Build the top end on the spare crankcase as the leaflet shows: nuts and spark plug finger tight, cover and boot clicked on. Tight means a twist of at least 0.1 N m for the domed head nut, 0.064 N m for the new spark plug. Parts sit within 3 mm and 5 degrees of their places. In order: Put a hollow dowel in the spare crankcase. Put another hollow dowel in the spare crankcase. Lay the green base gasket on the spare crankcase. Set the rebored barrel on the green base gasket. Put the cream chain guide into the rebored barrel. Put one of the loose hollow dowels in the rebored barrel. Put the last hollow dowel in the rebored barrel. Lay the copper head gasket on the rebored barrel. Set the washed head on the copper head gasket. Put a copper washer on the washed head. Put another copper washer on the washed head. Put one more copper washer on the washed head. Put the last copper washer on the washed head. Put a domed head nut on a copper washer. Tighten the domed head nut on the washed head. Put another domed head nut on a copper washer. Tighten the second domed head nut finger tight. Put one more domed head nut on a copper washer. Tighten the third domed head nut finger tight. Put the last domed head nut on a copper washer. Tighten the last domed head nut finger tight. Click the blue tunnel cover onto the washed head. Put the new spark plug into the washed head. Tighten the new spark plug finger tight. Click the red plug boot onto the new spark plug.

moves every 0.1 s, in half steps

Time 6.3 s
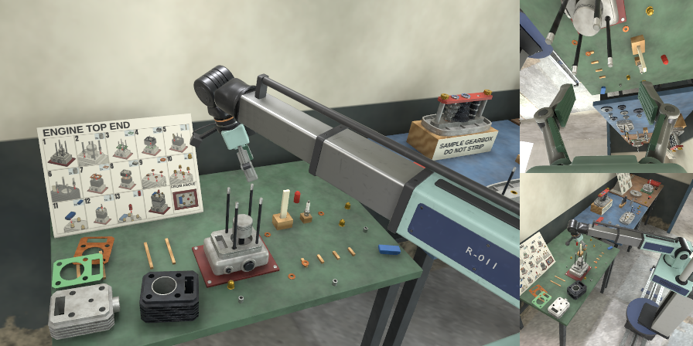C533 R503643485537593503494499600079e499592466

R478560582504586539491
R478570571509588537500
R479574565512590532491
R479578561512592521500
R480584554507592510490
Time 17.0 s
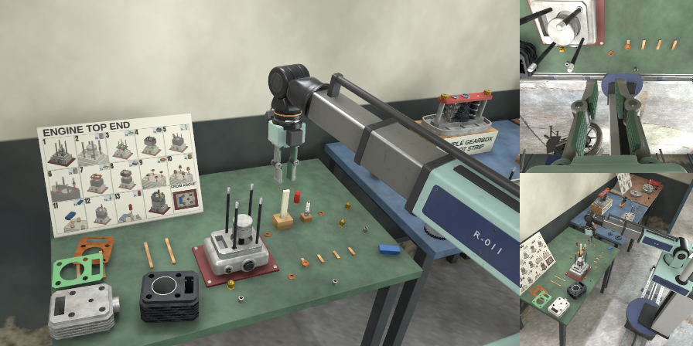C533 R526645475506599488589500546022e537591462

R554622426491402491506
R552624434484404482500
R556624440480408471500
R558626445479412460500
R562624451479418449500
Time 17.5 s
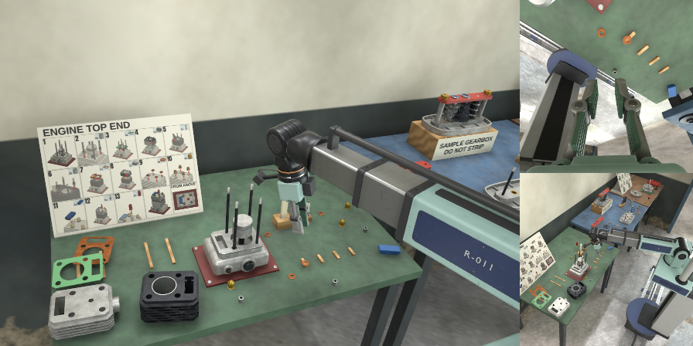C533 R537671462528595489540499592022e537615448

R567624458485422441500
R572622467491428434500
R578612478496436432500
R575596490501448435500
R554562498504466453500
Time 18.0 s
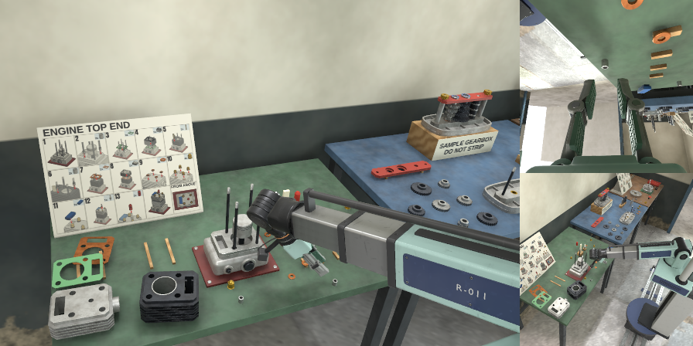C533 R552696455569572507490500599028e530647434

R529532500
hold
R502502501
hold
hold
hold
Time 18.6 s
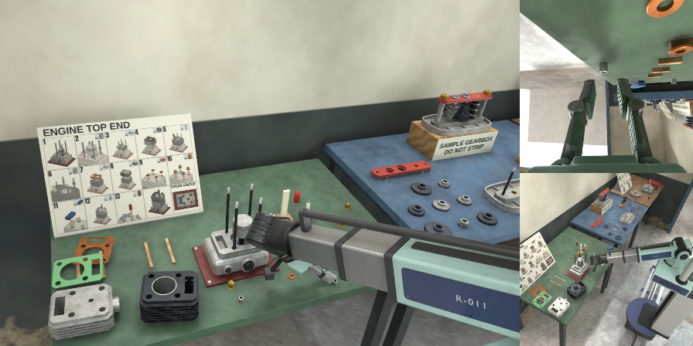C533 R556700455576564514482500598028e530654431

R513514500
R529528498
R536534499
R532530502
R519518502
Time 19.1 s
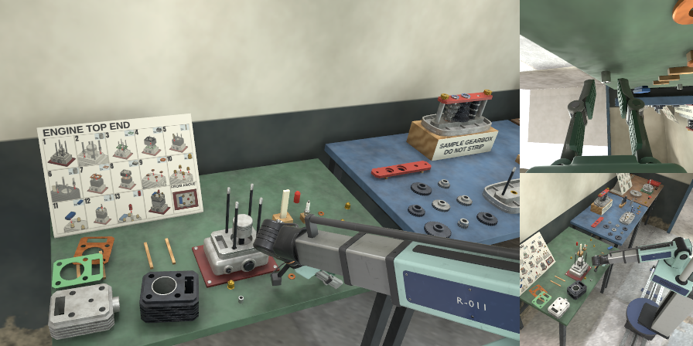C533 R561705455576564513483500598028e534658431

hold
hold
R502500501500500500478
hold
hold
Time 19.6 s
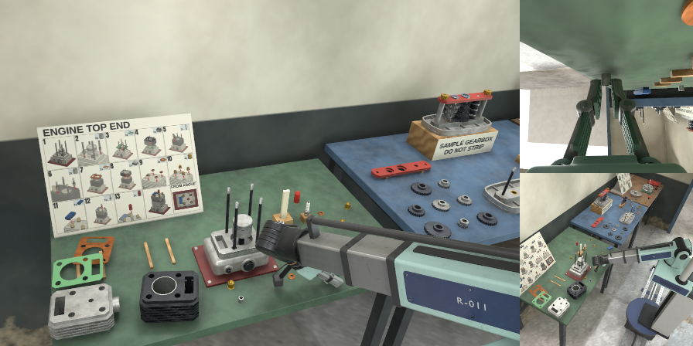C533 R562705456576564513483500598013e535659431

R500500500
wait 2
R486464502500490500500
R467424505500480500500
R440388510500468500500
R417372513500458500500
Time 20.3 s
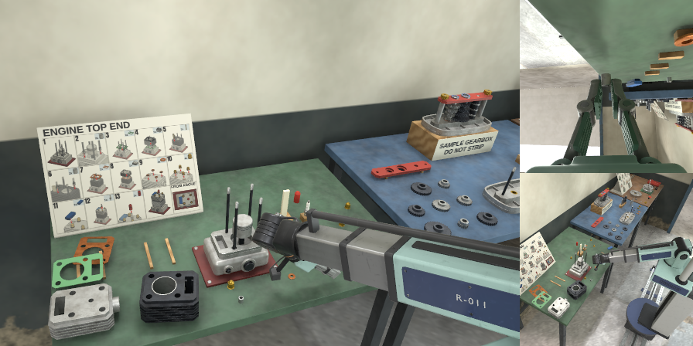C533 R559698456574564518476500597012e532650429

R398368517500450500500
R386368518501444498500
R377372519501440498500
R372378521501438498500
R367384521500438500500
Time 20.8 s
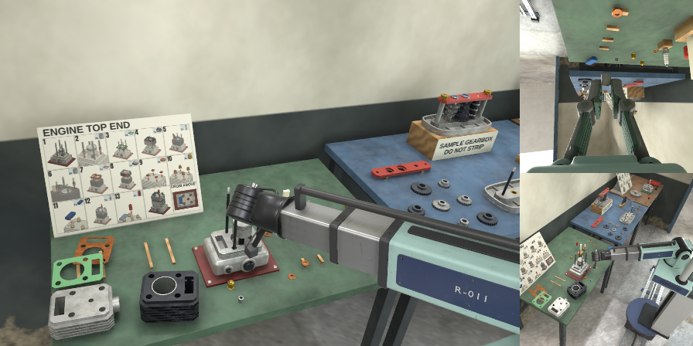C533 R535669460561564546439500580012e520628419

R363388521502438501500
R356396522502442501500
R352410520502446501500
R364446519500454500500
R387482517500464500500
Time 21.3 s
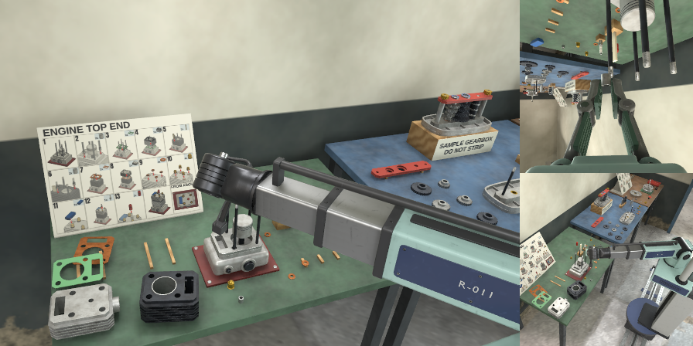C533 R506649464538565566413500550012e505611413

R427502511502478501500
R463506505502488501500
hold
hold
hold
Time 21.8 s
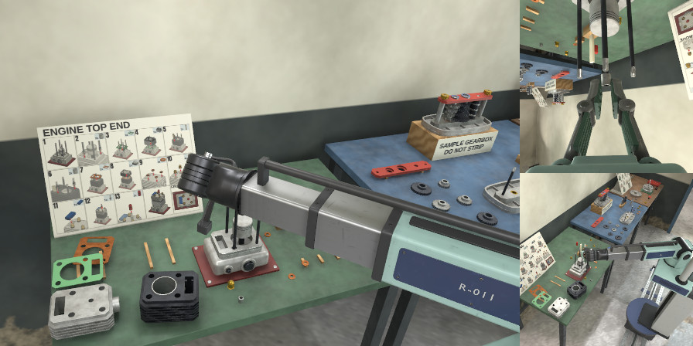C533 R496649465531564570409500541012e500612413

R500512500
R500522500
hold
R500512500
hold
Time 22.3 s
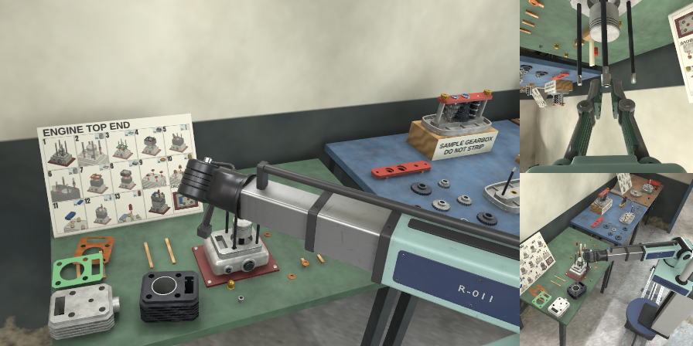C533 R496652465531564570409500541012e500614413

hold
hold
R500532500
R500564500
R500596500
R500606500
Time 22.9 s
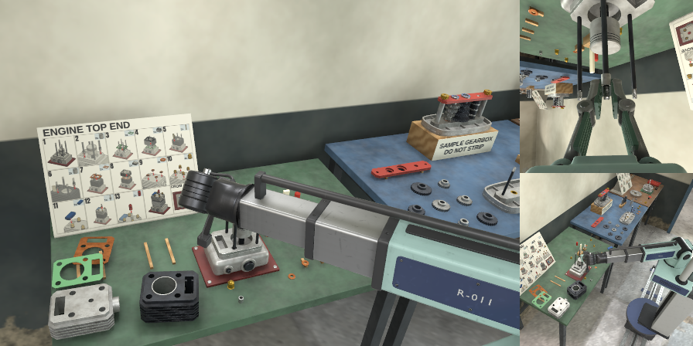C533 R497661465531564570409500541012e500621413

R500612500
R500610500
R500598500
R500580500
R500560500
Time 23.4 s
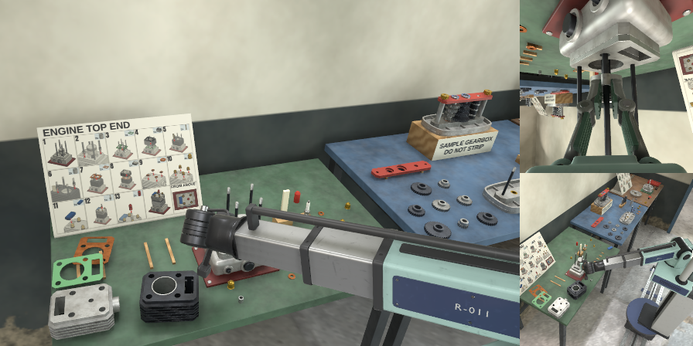C533 R496680465531564570409500541011e500640413

R500544500
R500528500
hold
hold
hold
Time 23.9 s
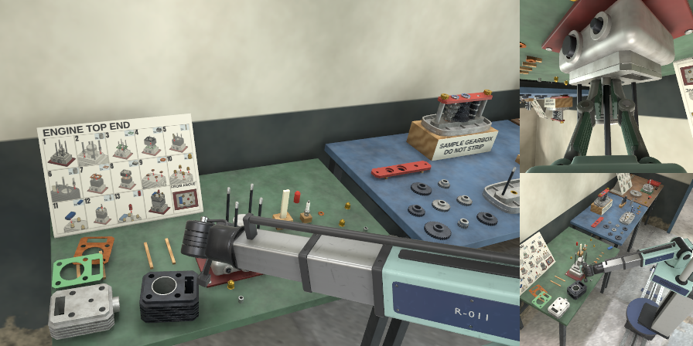C533 R496688465531564570409500541011e500644413

hold
R501500498500500500514
R501500498500500500506
hold
R500500500
hold
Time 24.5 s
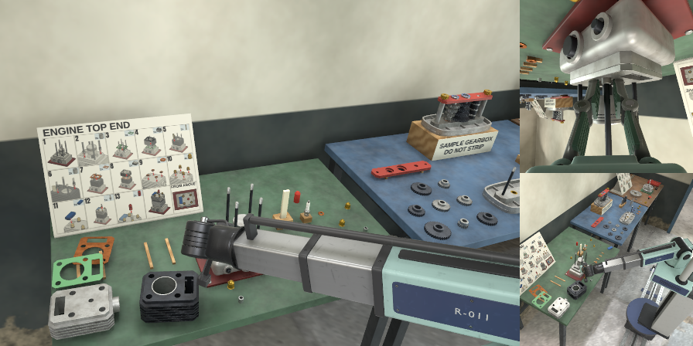C533 R497688465531564570409500541017e500644413

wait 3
R485482469497500501500
R472458441495500502500
R466414430484502506500
R472382441474510513509
R472372465468534518500
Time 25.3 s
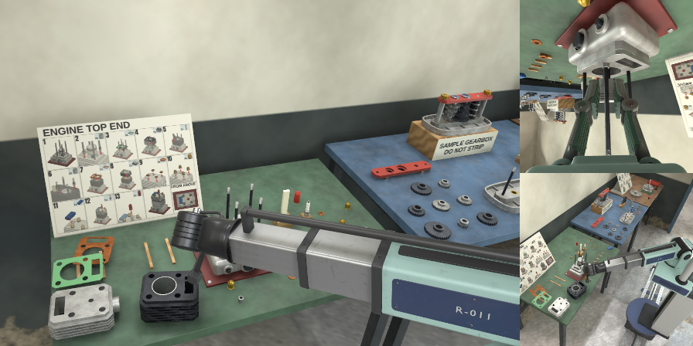C533 R492677456530570565409500542017e497632407

R465380484465562524500
R448406498464580525500
R432430504467590529509
R421454506470592532500
R415470507474594537500
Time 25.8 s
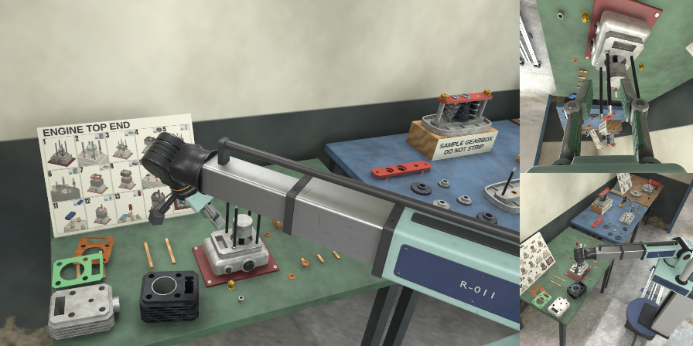C533 R481658454538588528442499582035e481607425

R413486507482594540500
R415496507487596538508
R415506507494596537500
R416510510498598534510
R419514509505598528500
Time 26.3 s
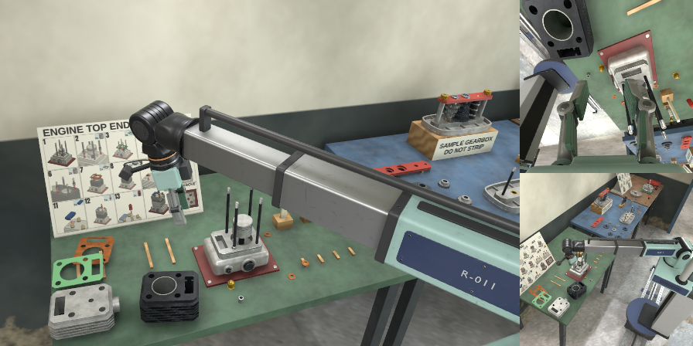C533 R464657455521598499507500600051e473602442

R421518510507600523510
R422524508508602517500
R424528507506602511500
R426532508503602508500
R427536506501602503509
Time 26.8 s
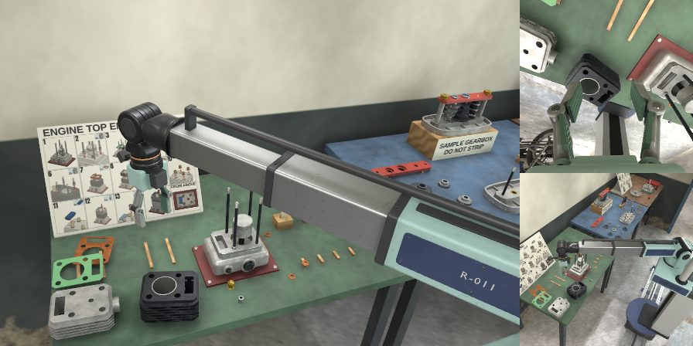C533 R448662456506600494572500570061e465605446

R429540507497602501500
R431542506494602499509
R433544507489602499500
R433548507488602501500
R433554507488602503500
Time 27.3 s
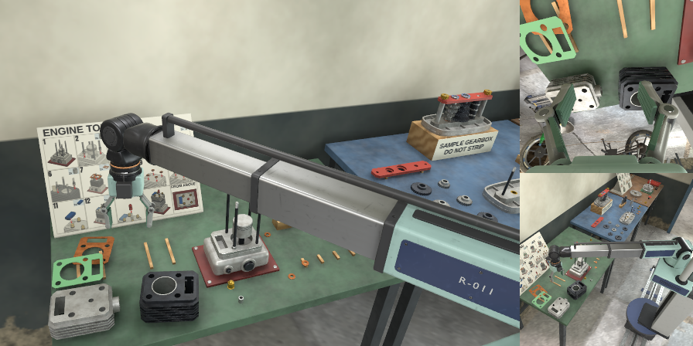C533 R433671458499599488600501504078e454613451

R436558506487602505509
R437562504487602509500
R438570505489602510500
R439578503493602510500
R443586505496602509509
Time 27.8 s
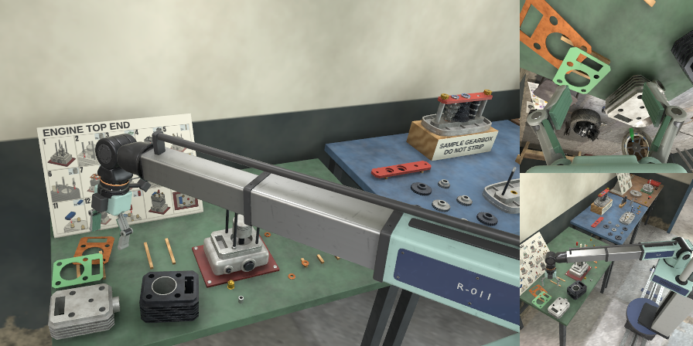C533 R420684459484598485577503436087e450626454

R448596503499598506500
R457598502502590505500
R471572500503562503500
R485540500501534503500
hold
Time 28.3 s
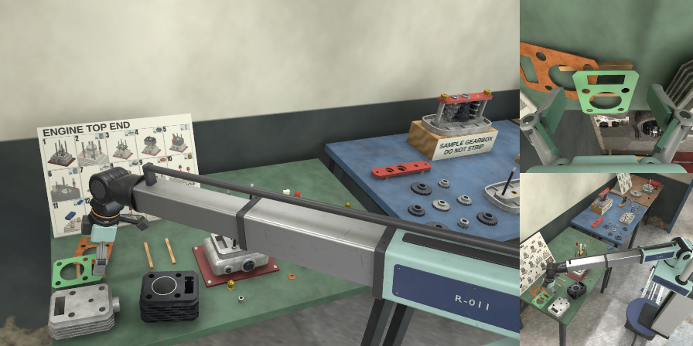C533 R412700459476597497533505406096e447641448

hold
hold
hold
R492518498503502497500
R484534497507506494500
R482540496507506494500
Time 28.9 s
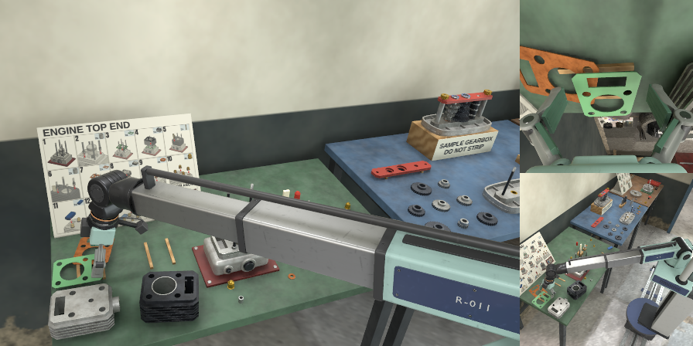C533 R411703459476597499529506404096e445643447

R486534496
R495520498
hold
hold
R500500500500500500483
hold
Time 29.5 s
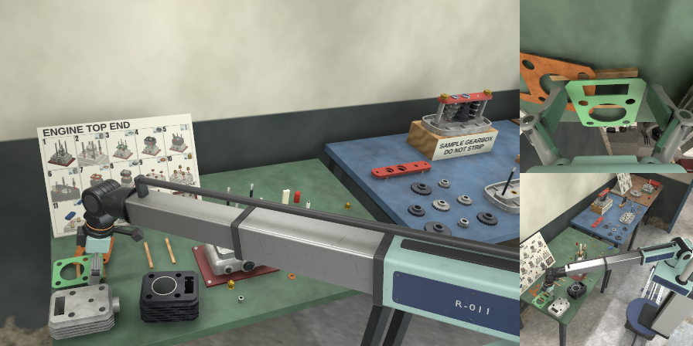C533 R409708459478597501527508404096e443647446

hold
hold
hold
hold
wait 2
R500486500
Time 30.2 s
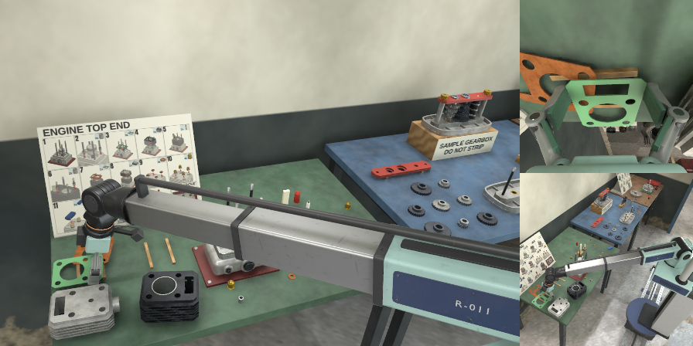C533 R409708459478598501527508404089e443647446

R500472500
R500462500
R500462500
R500474500
R500484500
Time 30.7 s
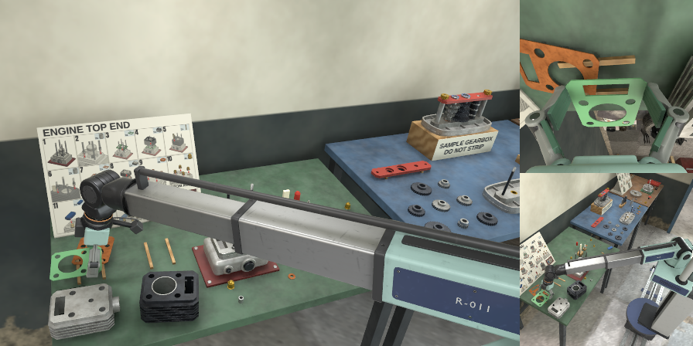C533 R409701459478598501527508404089e443642446

hold
hold
hold
R504466500501484498500
R511432501499468497500
R527404504501446494500
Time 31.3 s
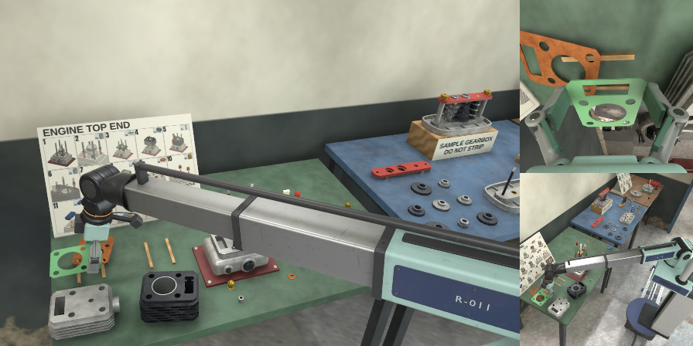C533 R409696459478598500534508406089e443637446

R541398506500432491500
R554404507501422487500
R560412508502418486500
R564422509504418486500
R566430510506416487500
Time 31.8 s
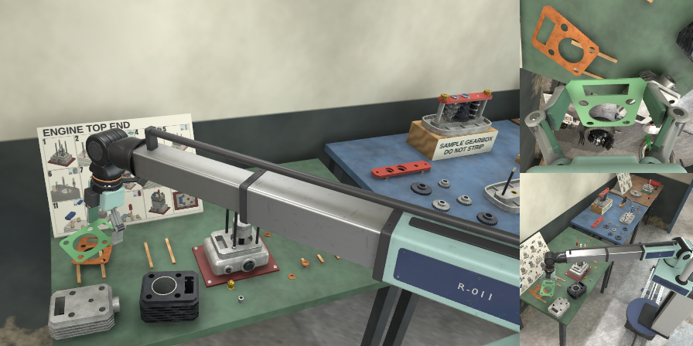C533 R420677460489599493578504437089e448619451

R566434510507416490500
R568440511509416491500
R568442511509418495500
R568448511509418495500
R568450511505416498500
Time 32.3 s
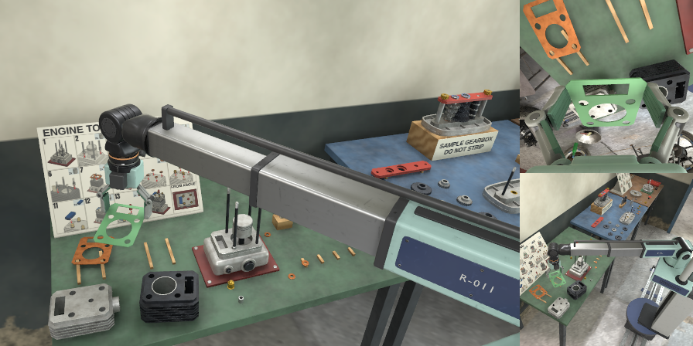C533 R434664462498600495600502492089e456607452

R568452511505416498500
R570454510503416499500
R570456510501416498500
R572458511496416498500
R574460512495416496500
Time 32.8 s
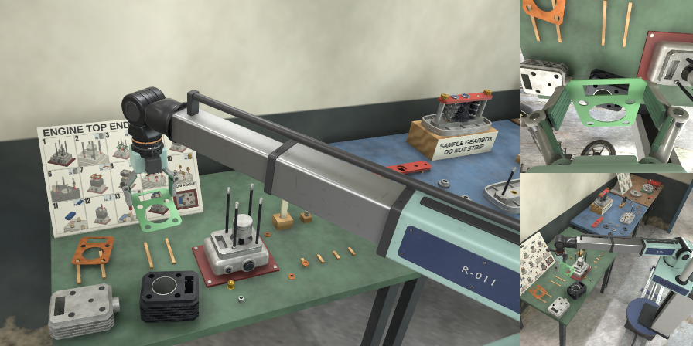C533 R448654465501600496586501550089e468598452

R576462511494416495500
R578464512493416492500
R580466512492416490500
R585470512493418486500
R589474512494418484500
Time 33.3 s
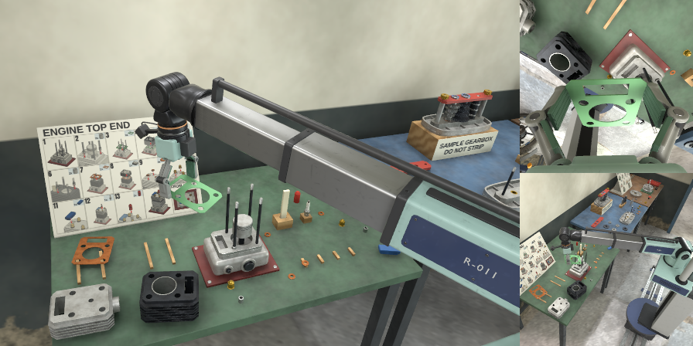C533 R465647467510599494543501590089e479592455

R594480515497418483500
R600492517499416484500
R600510517501418483500
R588540514502422486500
R568562511503430488500
